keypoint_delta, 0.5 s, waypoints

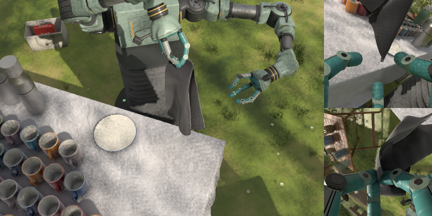R 15 770 682, 35 77 -54, 29 46 84, 0, tips 0 -8 144, 5 7 143, -8 -3 141. L 233 1061 769, -90 21 -39, -37 -85 38, 50, tips 0 33 147, 28 -16 147, -29 -17 147. Camera 1278, -4 83 56, 100 5 0

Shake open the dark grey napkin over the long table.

R500500500494490482506510518t500522485i476482478m526493481 L500500500498496502501504498t500500500i500500500m500500500
